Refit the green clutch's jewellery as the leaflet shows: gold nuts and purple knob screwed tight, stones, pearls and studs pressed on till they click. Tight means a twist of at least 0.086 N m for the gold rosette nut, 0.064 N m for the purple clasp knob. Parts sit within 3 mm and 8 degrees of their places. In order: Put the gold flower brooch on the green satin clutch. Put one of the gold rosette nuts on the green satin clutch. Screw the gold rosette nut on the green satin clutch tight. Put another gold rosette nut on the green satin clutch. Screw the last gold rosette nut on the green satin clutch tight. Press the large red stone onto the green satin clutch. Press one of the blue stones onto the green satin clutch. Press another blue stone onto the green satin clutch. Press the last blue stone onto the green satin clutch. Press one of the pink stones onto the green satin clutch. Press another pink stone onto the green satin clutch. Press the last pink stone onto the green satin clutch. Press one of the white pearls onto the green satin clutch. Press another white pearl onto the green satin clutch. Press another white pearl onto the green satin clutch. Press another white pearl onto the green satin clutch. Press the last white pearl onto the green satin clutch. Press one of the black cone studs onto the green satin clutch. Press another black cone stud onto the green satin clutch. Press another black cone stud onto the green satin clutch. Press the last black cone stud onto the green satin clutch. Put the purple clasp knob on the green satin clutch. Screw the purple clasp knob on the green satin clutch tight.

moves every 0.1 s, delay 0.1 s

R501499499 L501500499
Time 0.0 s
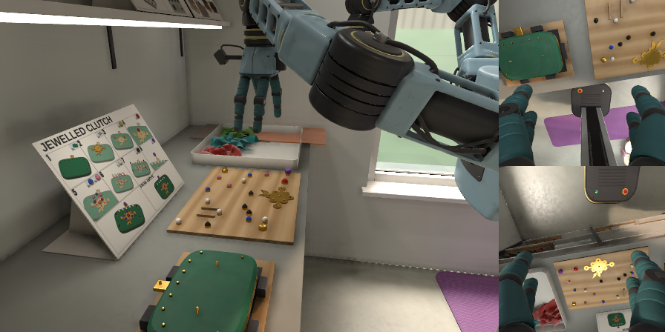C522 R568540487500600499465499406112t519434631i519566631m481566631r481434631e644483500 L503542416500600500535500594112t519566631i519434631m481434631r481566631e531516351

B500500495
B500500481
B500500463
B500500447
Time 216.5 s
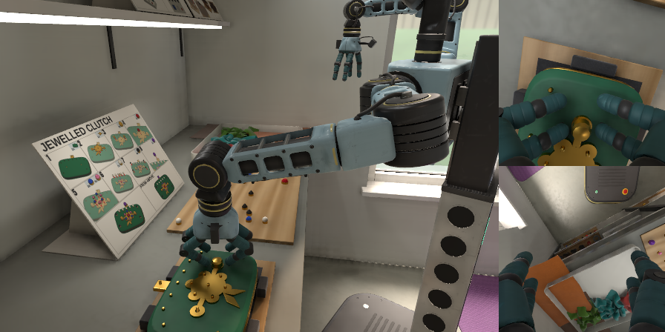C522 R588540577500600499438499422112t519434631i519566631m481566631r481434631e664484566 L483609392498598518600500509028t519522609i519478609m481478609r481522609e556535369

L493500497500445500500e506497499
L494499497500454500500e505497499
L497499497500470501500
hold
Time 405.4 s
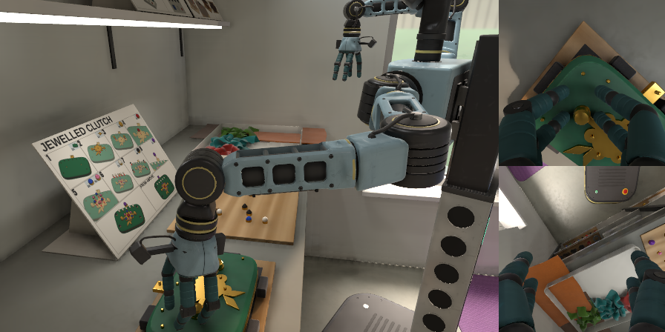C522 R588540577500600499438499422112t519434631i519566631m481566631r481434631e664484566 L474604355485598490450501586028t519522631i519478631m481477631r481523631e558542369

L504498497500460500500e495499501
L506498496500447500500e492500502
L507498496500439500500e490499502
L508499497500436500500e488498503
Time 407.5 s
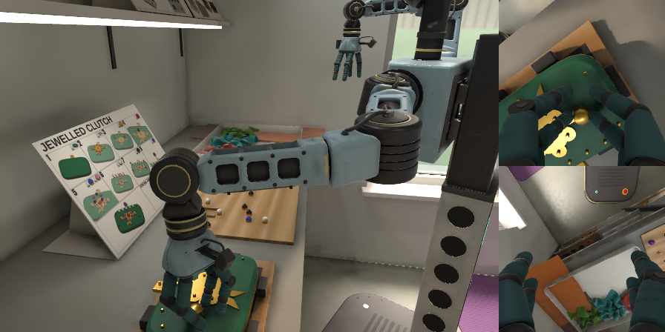C522 R588540577500600499438499422112t519434631i519566631m481566631r481434631e664483566 L480604354513598488429500430017t519516631i519482631m481482631r481517631e549542371

Lt500495500i500504500m500499500r500501500
Lt500495500i500504501m500499500
Lt500495500i500504501
Lt500495500i500505500
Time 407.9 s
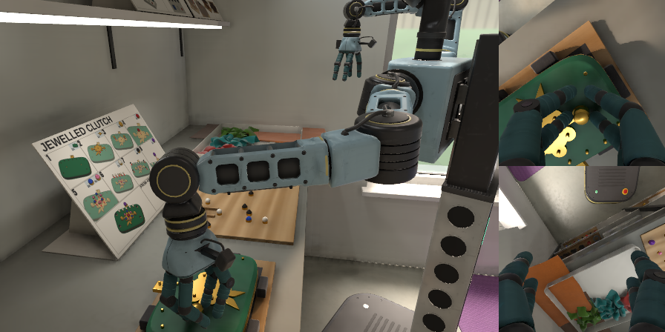C522 R588540577500600499438499422112t519434631i519566631m481566631r481434631e664483566 L480604354513598488429500430006t519509631i519487631m481481631r481518631e549542371

Lt500495500i500506500
Lt500497500i500506500
Li500506500
Lt500494497i500508496m500510497r500491497
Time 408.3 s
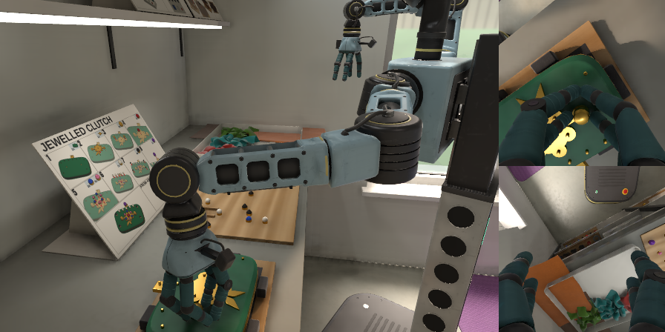C522 R588540577500600499438499422112t519434631i519566631m481566631r481434631e664483566 L480604354513598488429500430000t519505632i519492632m481481631r481518631e549542371

Lt500487493i500518490m500520492r500480492
Lt500481489i500526483m500528486r500472486
Lt500481489i500527482m500529485r500472485
hold
hold
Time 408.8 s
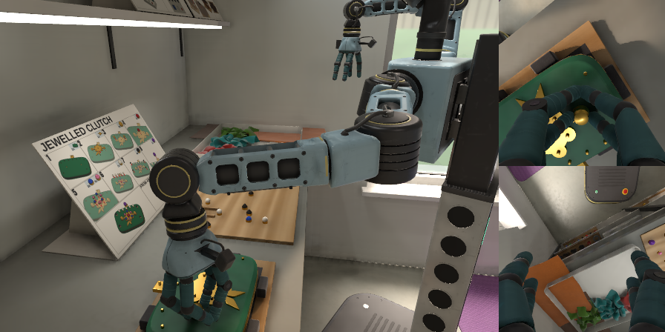C522 R588540577500600499438499422112t519434631i519566631m481566631r481434631e664483566 L480604354513598488429500430000t519503630i519494631m481484631r481515630e549542371

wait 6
L501499500500507500500
L500499499500516500500
L498499498500528500500
L497499498500536500500r500472486e506501498
L497499498500536500500
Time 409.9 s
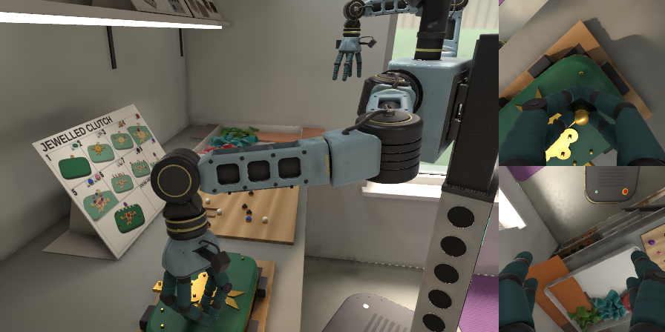C522 R588540577500600499438499422112t519434631i519566631m481566631r481434631e664483566 L480604353511598486420501440000t519503630i519494631m481484631r481515630e550542371

L498499499500530500500
L499499500500519500500
L500499500
hold
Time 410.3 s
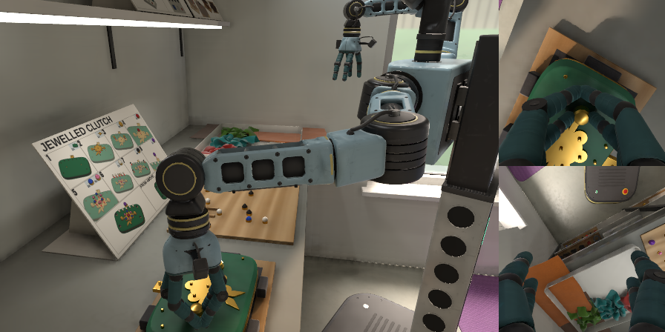C522 R588540577500600499438499422112t519434631i519566631m481566631r481434631e664484566 L479604353506598483404501472000t519503630i519494631m481484631r481515631e551542370

hold
hold
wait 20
L501499500500501500500
L501499500500504500500
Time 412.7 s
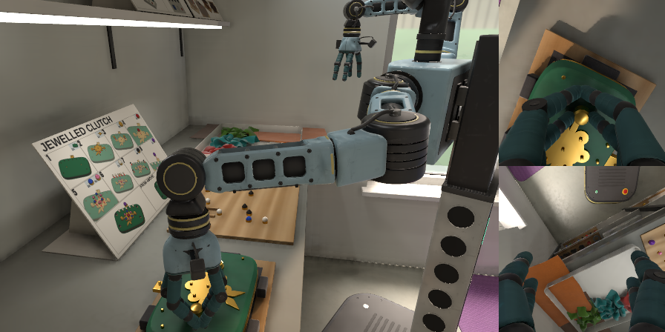C522 R588540577500600499438499422112t519434631i519566631m481566631r481434631e664484566 L479604353505598483403501474000t519503630i519494631m481484631r481515631e552542370

L500499500500508500500
L500499500500511500500
L500498500500512500500
hold
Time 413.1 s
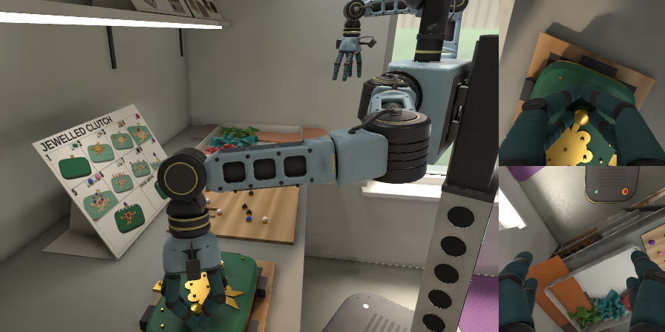C522 R588540577500600499438499422112t519434631i519566631m481566631r481434631e664484566 L478604353504598483402501483000t519503630i519494631m481484631r481515631e552541370

hold
hold
L501499500500501501500
hold
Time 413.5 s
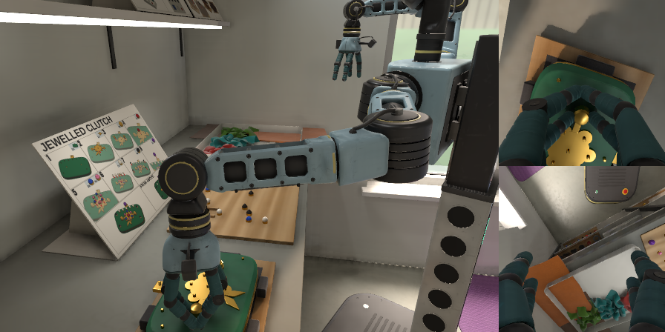C522 R588540577500600499438499422112t519434631i519566631m481566631r481434631e664484566 L478604353503598482401501488000t519503630i519494631m481484631r481515631e552541370

hold
hold
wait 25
L501498500500505500500
L500499500500510500500
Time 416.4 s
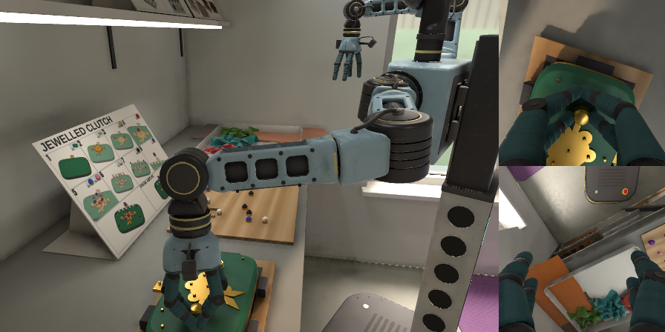C522 R588540577500600499438499422112t519434631i519566631m481566631r481434631e664484566 L478604352502598482401500488000t519503630i519494631m481484631r481515631e553541370

L499499500500514500500
L499499500500514500500e502503500
Re500500500 L500499500500510500500
L500499500500506500500e501502500
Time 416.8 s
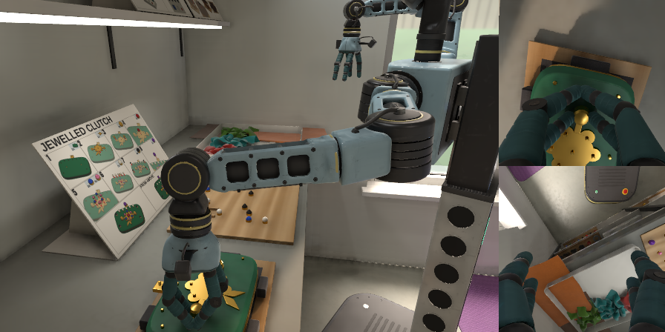C522 R588540577500600499438499422112t519434631i519566631m481566631r481434631e664484566 L478604352500598482400501501000t519503630i519494631m481484631r481515631e553541370

L501499500
hold
hold
hold
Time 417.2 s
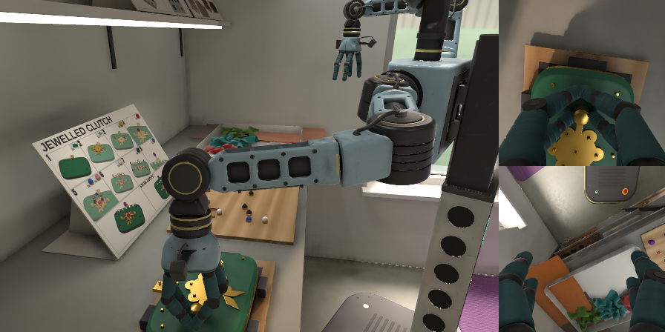C522 R588540577500600499438499422112t519434631i519566631m481566631r481434631e664483566 L477604352500598482400501506000t519503630i519494631m481484631r481515631e553542370

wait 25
L500499501500507500500
L499499501500515500500
L499499501500521500500
L499499501500522500500
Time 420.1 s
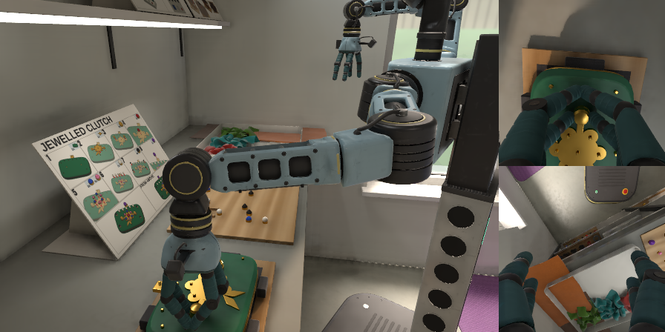C522 R588540577500600499438499422112t519434631i519566631m481566631r481434631e664483566 L477604353498598482401501514000t519503630i519494631m481484631r481515631e554542370

L499499501500516500500
hold
hold
hold
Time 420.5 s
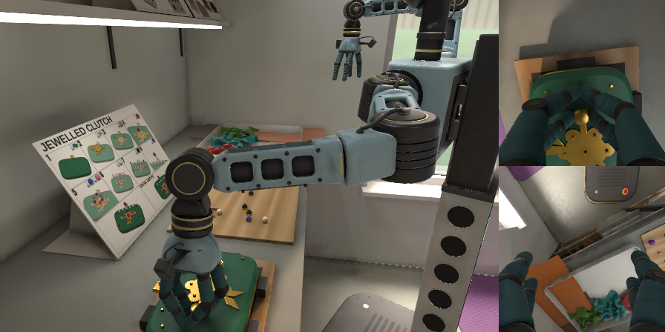C522 R588540577500600499438499422112t519434631i519566631m481566631r481434631e664483566 L476604353495598483405501531000t519503630i519494631m481484631r481515631e555541369

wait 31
Lt500482490i500526483m500528486
Lt500490493i500518488m500521490r500479490
Lt500506499i500500497m500507497r500494497
Lt500518501i500486500m500495500r500506500
Lt500519501i500483501m500493500r500508500
Lt500514501m500492500r500509500
